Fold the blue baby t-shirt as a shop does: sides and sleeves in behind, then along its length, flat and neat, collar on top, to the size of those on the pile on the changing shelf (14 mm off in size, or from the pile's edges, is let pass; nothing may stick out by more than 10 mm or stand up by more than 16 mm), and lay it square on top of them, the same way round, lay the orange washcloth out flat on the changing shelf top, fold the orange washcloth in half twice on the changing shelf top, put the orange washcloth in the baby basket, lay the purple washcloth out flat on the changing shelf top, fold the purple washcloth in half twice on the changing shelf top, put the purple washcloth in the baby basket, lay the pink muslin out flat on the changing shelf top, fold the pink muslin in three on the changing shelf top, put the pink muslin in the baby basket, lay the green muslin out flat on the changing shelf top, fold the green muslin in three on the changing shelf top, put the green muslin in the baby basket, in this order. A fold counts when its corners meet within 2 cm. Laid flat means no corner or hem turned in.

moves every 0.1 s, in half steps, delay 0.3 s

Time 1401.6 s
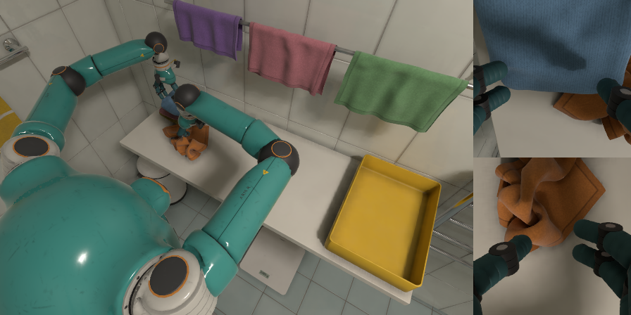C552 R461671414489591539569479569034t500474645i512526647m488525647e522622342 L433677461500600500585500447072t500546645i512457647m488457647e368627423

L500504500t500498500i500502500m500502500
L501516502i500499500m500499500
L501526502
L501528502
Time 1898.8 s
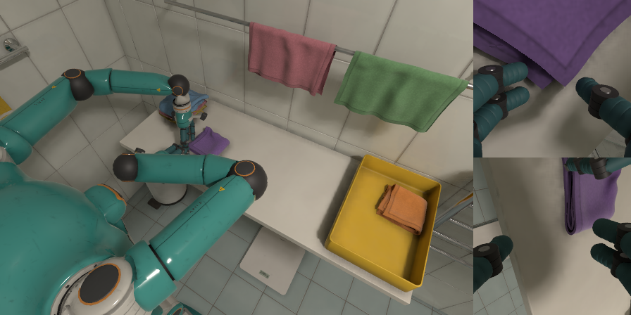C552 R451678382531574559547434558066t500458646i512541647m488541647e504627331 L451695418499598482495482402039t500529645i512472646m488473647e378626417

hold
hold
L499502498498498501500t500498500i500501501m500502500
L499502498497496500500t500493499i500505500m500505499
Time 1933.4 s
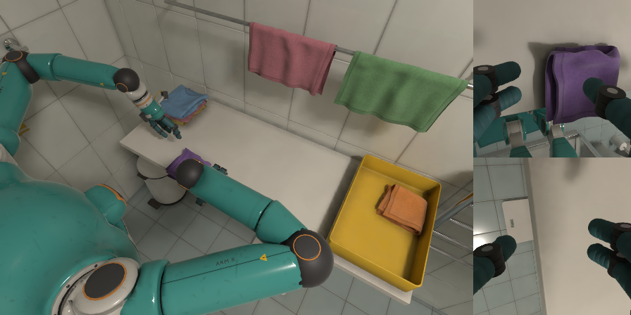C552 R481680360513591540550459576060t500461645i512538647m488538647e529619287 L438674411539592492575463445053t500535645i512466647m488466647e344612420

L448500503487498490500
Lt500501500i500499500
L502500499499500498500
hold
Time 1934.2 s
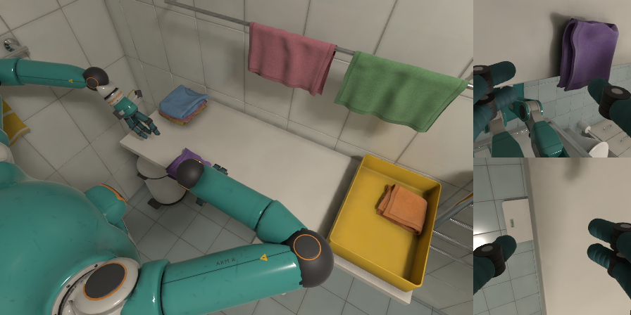C552 R481680360513591540550459576060t500461645i512538647m488538647e529619287 L422673412553582480570444456060t500539645i512462647m488463647e317611412

R444524519519504485500t500496500i500504500m500504500 L498500501
R443524522518502483500
R446522525518502483500
R442522531513502490500
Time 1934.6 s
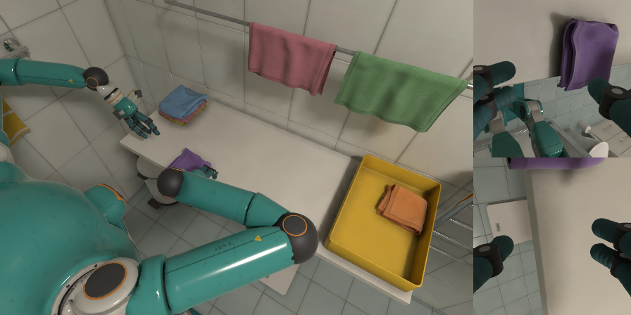C552 R471685364523583550546445570066t500458645i512541647m488541647e524628303 L422673412553582480570444456060t500539645i512462647m488463647e317611412

R437522537
R437520543
R438520541e443504563
R451520531e452486551
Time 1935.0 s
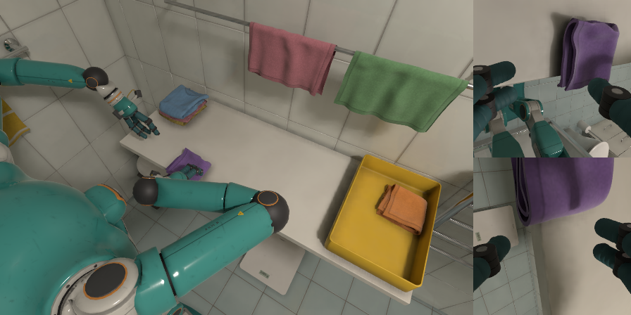C552 R460689369530576557542436564070t500456645i512543647m488543647e516635317 L422673412553582480570444456060t500539645i512462647m488463647e317611412

R465522523e466492535
R484524515
R499524511
R507520509
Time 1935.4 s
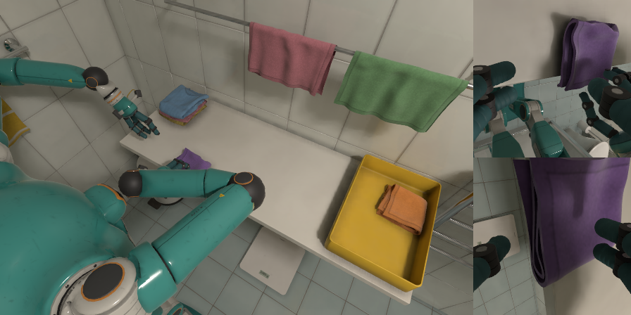C552 R448694378530576557542435564070t500456645i512543647m488543647e502637332 L422673412553582480570444456060t500539645i512462647m488463647e317611412

R510516513
R510510515
R508504514
R508500514
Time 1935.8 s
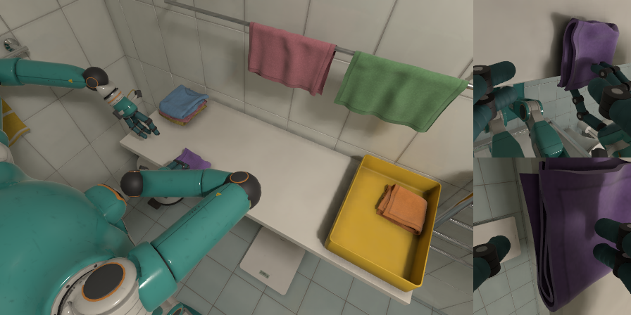C552 R448698380530576557542436564070t500456645i512543647m488543647e502639332 L422673412553582480570444456060t500539645i512462647m488463647e317611412

R510500515
R511500517
R510500515
R506498511
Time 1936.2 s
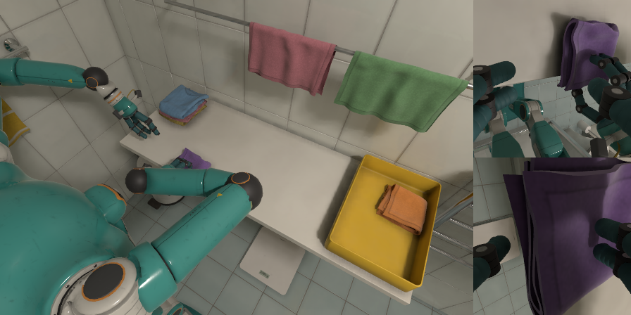C552 R451699384530576557542436564070t500456645i512543647m488543647e503638331 L422673412553582480570444456060t500539645i512462647m488463647e317611412

hold
hold
R500500500
hold
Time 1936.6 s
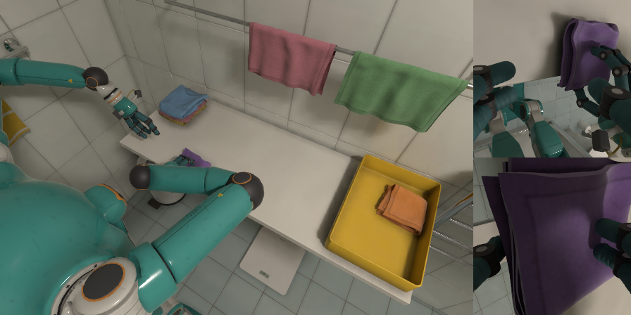C552 R452699386530576557542436564070t500456645i512543647m488543647e503638331 L422673412553582480570444456060t500539645i512462647m488463647e317611412

R500492500
R500482500
R501476502
R501478502
R502480503
R502480503t500501500i500499500m500499500
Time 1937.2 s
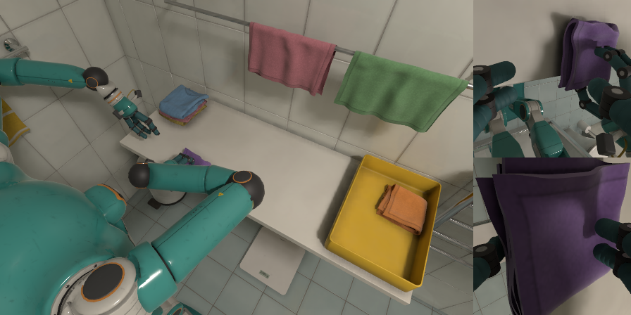C552 R452696386530576557542436564070t500456645i512543647m488543647e503636331 L422673412553582480570444456060t500539645i512462647m488463647e317611412

R502480503
R504482505
R504484505t500501500
R503484508
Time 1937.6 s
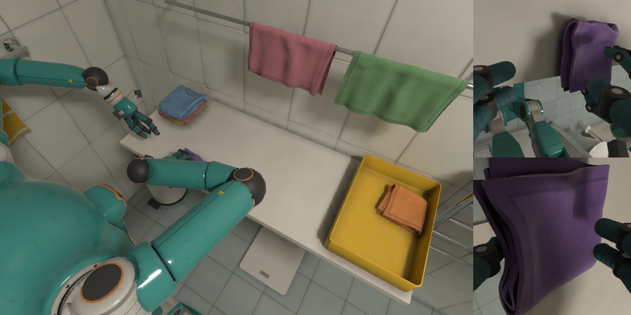C552 R452691387530576557542436564069t500456645i512542647m488543647e504633331 L422673412553582480570444456060t500539645i512462647m488463647e317611412

R503484508t500504500i500497500m500497500
R503486508t500501500i500500499m500499500
R504492505i500499500
hold
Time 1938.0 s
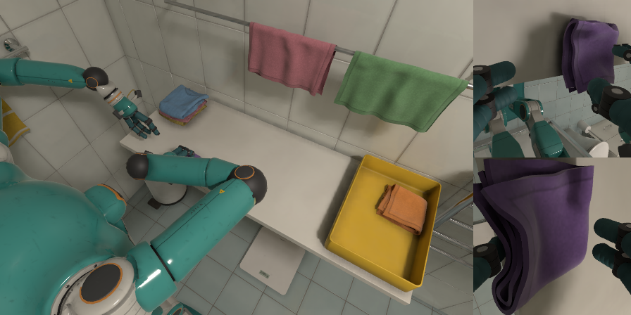C552 R453688388530576557542436564067t500458645i512542647m488542647e505630331 L422673412553582480570444456060t500539645i512462647m488463647e317611412

R500500500
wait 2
R499502498t500501500m500499500
R496506495t500505500i500496500m500496500
R495508494t500503500i500497500m500497500
R496506495t500508500i500491500m500492500
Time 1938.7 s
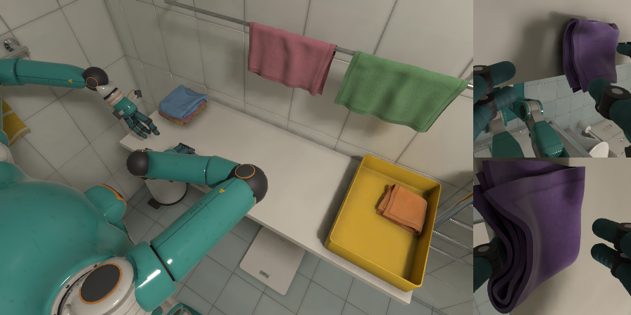C552 R454687389530576557542436564066t500458645i512541647m488541647e505629331 L422673412553582480570444456060t500539645i512462647m488463647e317611412

R498506494t500505500i500495500m500495500
R497506492t500508500i500492500m500492500
R495506494t500505500m500495500
R496504495t500508500i500491500m500492500
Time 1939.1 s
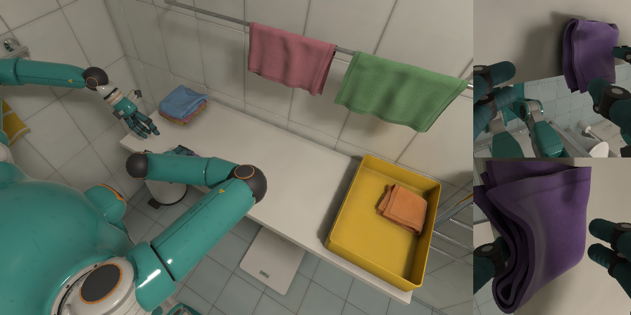C552 R453688388530576557542436564054t500464646i512535647m488536647e504631331 L422673412553582480570444456060t500539645i512462647m488463647e317611412

R496504495t500505500i500494500m500495500
R496506495t500508500i500494500m500492500
R498506494i500494500m500495500
R498506494t500508500i500494500m500492500
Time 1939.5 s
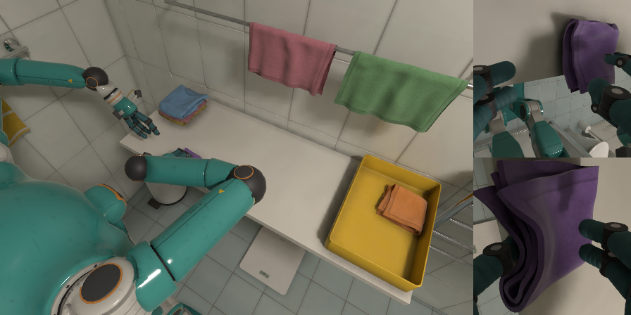C552 R452689387530576557542436564042t500470646i512528647m488529647e504631331 L422673412553582480570444456060t500539645i512462647m488463647e317611412

R496506495i500494500m500495500
R496506495t500506500i500494500m500495500
Ri500495500m500495500
Rt500506498i500494498m500495499
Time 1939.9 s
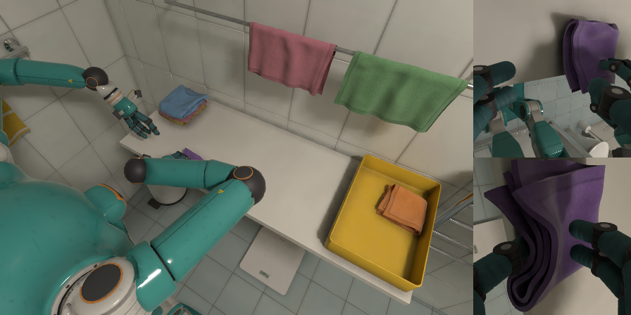C552 R451691385530576557542436564024t500480646i512520647m488520647e504633331 L422673412553582480570444456060t500539645i512462647m488463647e317611412

Rt500513495i500490496m500490497
Rt500518492i500486494m500486494
Rm500488495
hold
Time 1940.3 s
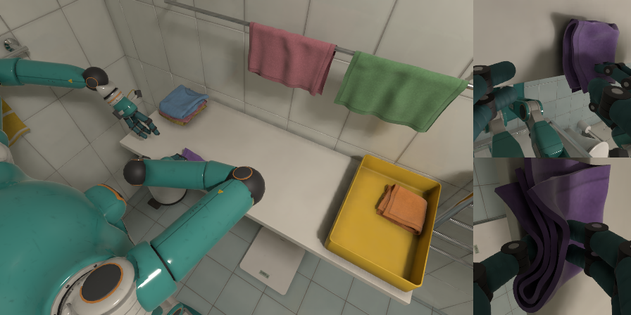C552 R451691385530576557542436564013t500485645i512514646m488515646e503633331 L422673412553582480570444456060t500539645i512462647m488463647e317611412

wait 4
R502488506
R506474511
R508468514
R510466515
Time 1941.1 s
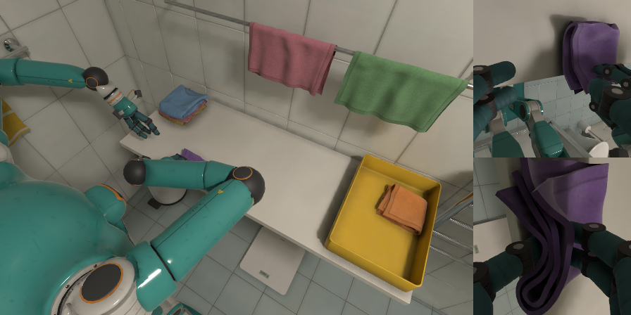C552 R451691385530576557542436564008t500488644i512513646m488513646e503633331 L422673412553582480570444456060t500539645i512462647m488463647e317611412

R510466515
R510466515
R511466514
R514464514
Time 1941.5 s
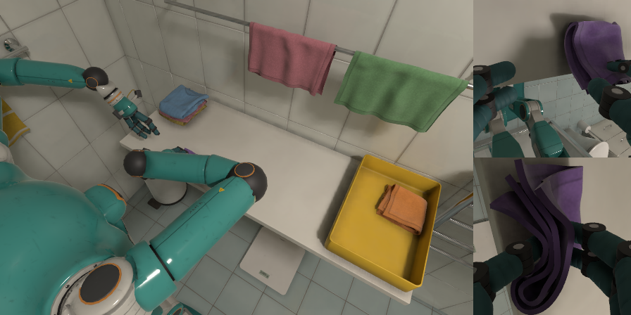C552 R453684388530576557542436564007t500488644i512513646m488513646e504628331 L422673412553582480570444456060t500539645i512462647m488463647e317611412

R516464513
R517462515
R518462513
R521462514
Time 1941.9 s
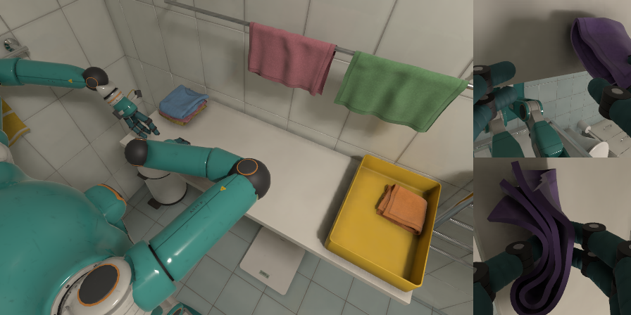C552 R456675391530576557542436564007t500488644i512513646m488513646e506622329 L422673412553582480570444456060t500539645i512462647m488463647e317611412

R523462513
R520464512
R515476509
hold
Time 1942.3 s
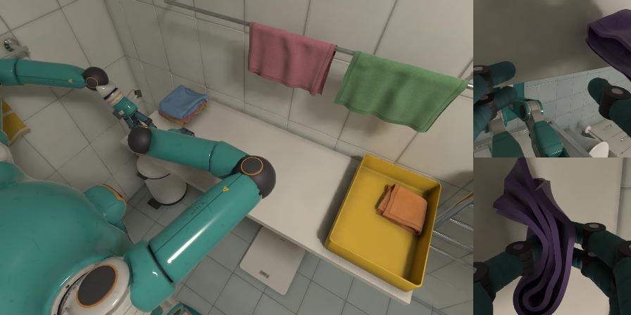C552 R460667394530577557543436564007t500488644i512513646m488513646e508617327 L422673412553582480570444456060t500539645i512462647m488463647e317611412

R500500500
hold
hold
hold
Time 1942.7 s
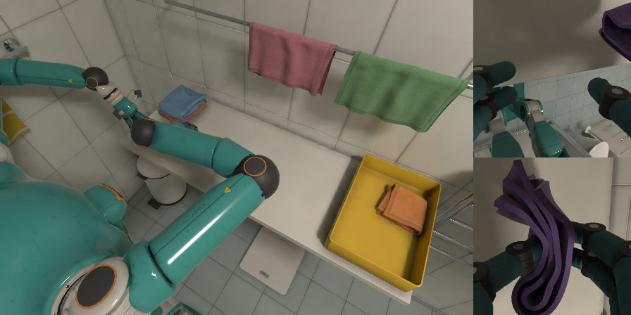C552 R462664395530577557543436564007t500488644i512513646m488513646e509615326 L422673412553582480570444456060t500539645i512462647m488463647e317611412

hold
hold
hold
hold
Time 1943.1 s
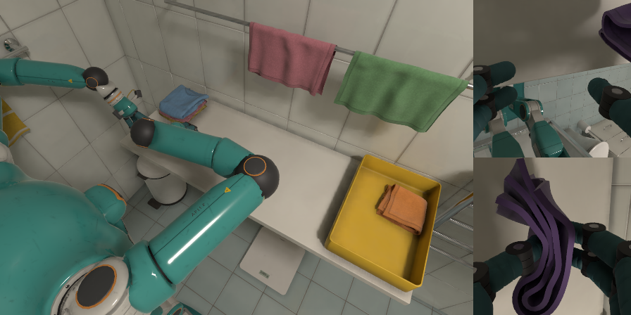C552 R462664395530577557542436564007t500488644i512513646m488513646e509615326 L422673412553582480570444456060t500539645i512462647m488463647e317611412

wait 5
B503496500
B506490500
B510484500
B513479500
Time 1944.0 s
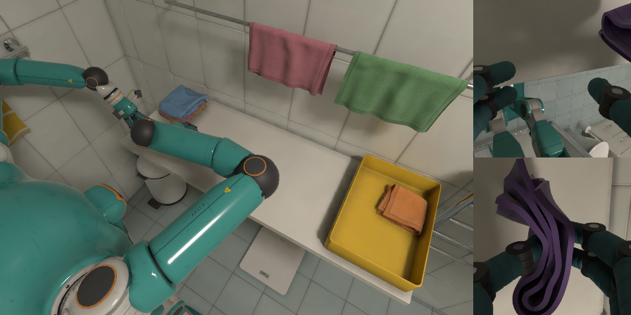C552 R462664395530577557542436564007t500488644i512513646m488513646e509615326 L422673412553582480570444456060t500539645i512462647m488463647e317611412

B516474500
B518470500
B520467500
B521466500
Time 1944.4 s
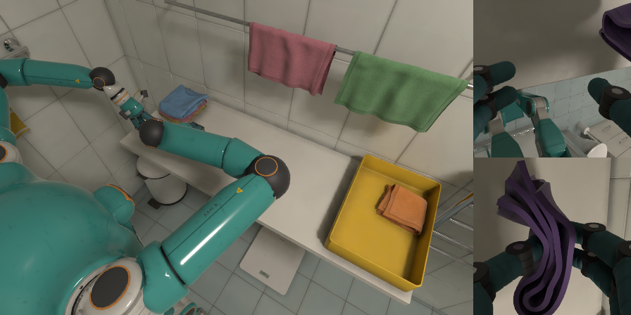C552 R471664395530577557542436564007t500488644i512513646m488513646e520615325 L430673411553582480570444456060t500539645i512462647m488463647e328611412

B522465500
B522464500
B521465501
B520468501
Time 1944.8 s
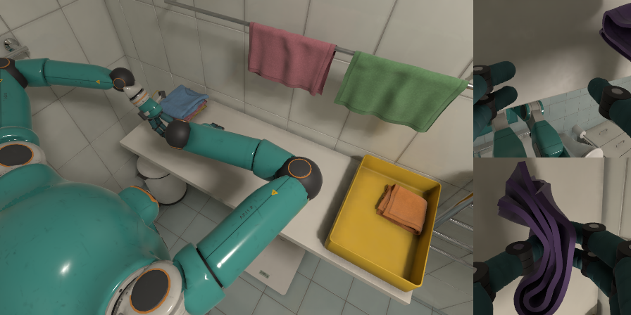C552 R488664393530577557543436564007t500488644i512513646m488513646e537615324 L447673410553582480570444456060t500539645i512462647m488463647e345611410

B518471500
B516475500
B512480500
B509485500
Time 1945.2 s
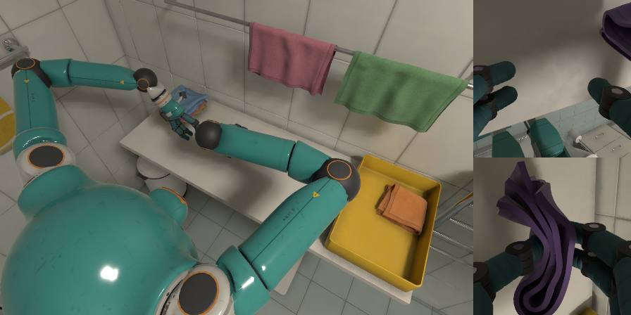C552 R505664392530577557542436564007t500488644i512513646m488513646e554615323 L464673409553582480570444456060t500539645i512462647m488463647e362611409

B506491500
hold
hold
hold
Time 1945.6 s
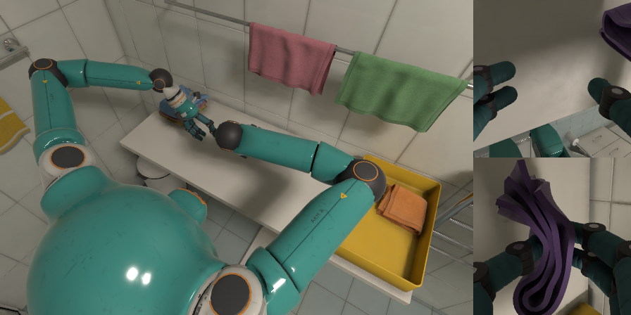C552 R514664392530577557543436564007t500488644i512513646m488513646e562615323 L474673408553583480570444456060t500539645i512462647m488463647e370611409

hold
hold
hold
hold
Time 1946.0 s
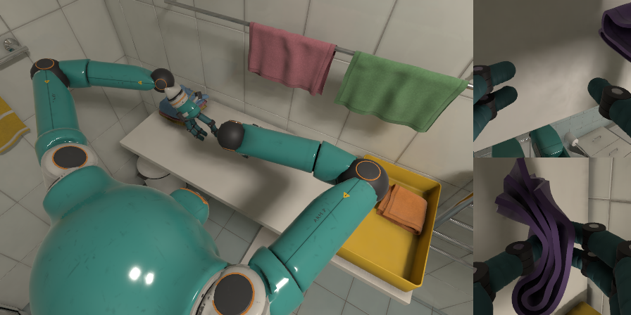C552 R514664392530577557542436564007t500488644i512513646m488513646e561615323 L474673409553582480570444456060t500539645i512462647m488463647e370611409

hold
hold
R522494483500512500500
R544486465500524500500
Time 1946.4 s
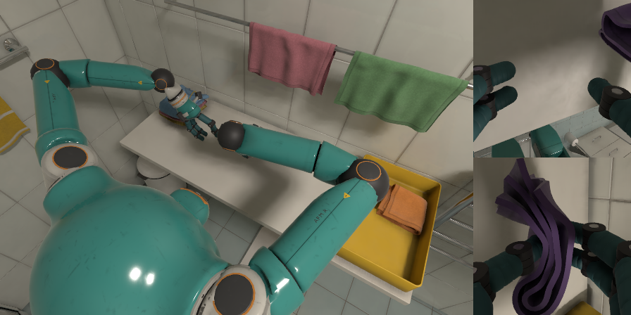C552 R514664392530577557542436564007t500488644i512513646m488513646e562615323 L474673408553582480570444456060t500539645i512462647m488463647e370611409

R555484456500530500500
R555486456500530500500
R556486458499530498500
R556486458499530498500
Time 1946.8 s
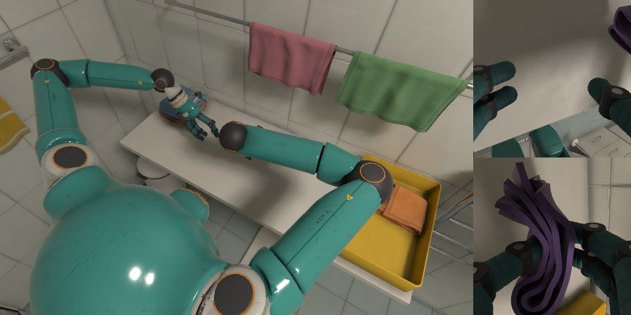C552 R519663388535576554548436560007t500488644i512513646m488513646e563614320 L474673409553582480570444456060t500539645i512462647m488463647e370611409

R556488458500530500500e518482468
R556490458498530501500e515468465
R557490459500530500500e515468465
R557492459499530498500e514470463
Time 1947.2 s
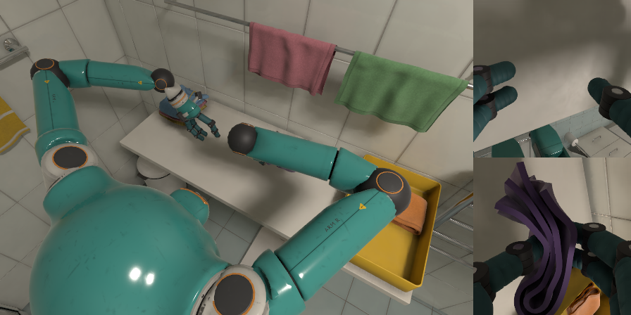C552 R532660377547576545561436546007t500488644i512513646m488513646e569611312 L474673409553582480570444456060t500539645i512462647m488463647e370611409

R558496457497530500500e513470462
R559492458500530500500e513476459
R558502457500532500500e517496463
R560500457500532500500e513486462
